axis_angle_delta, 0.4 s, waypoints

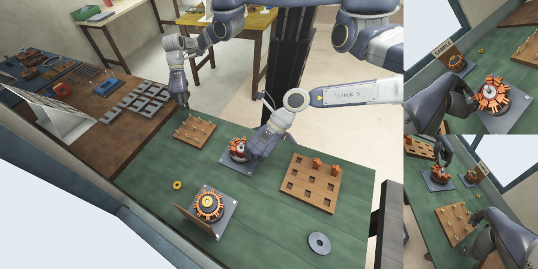R 345 -296 928, 0 0 -100, 87 50 0, 52, tips 15 14 124, 24 81 126, 6 80 125, -10 40 66, -21 39 59. L 441 47 872, -1 -16 -99, -95 32 -5, 5, tips 15 -32 124, 16 -62 126, 6 -43 72, -10 -41 62, -22 -40 56. Base. Camera 780 165 1441, -46 -45 -77, -53 83 -17

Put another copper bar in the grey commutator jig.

right position: 0.0 0.0 0.0; gripper: 5.2; thumb: 0.0 0.1 0.0; index: 0.0 0.0 0.0; ring: 0.0 0.0 0.0; little: 0.0 0.0 -0.1
left position: 0.0 0.0 0.2; gripper: 0.6; thumb: 0.0 0.1 0.0; index: -0.1 -0.1 0.0; middle: 0.0 -0.1 0.2; ring: 0.0 0.0 0.3; little: 0.0 0.0 0.2
base: 0.0 0.0 0.0
